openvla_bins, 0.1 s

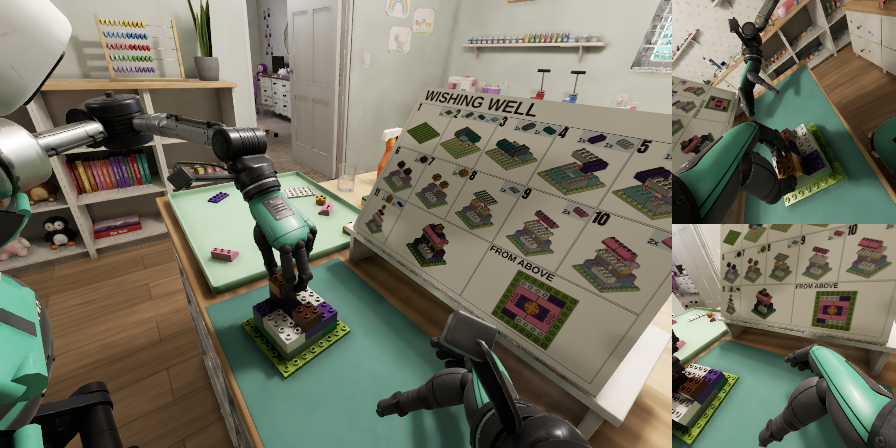R 97 181 364, -51 37 77, 71 -31 63, 96, tips 15 -12 123, 21 106 124, 4 106 125, -13 107 122, -28 104 102. L -84 90 478, -1 88 47, -71 -34 61, 26, tips 14 -25 124, 24 -65 125, 6 -67 124, -10 -43 56, -22 -42 51. Camera 393, 4 -88 -48

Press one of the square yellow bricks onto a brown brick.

128 128 128 128 128 128 255 128 128 128 128 128 128 128 128 128 128 128 128 128 128 128 128 127 127 128 128 128 31 126 143 133 129 120 131 128 122 130 128 128 128 128 128 128
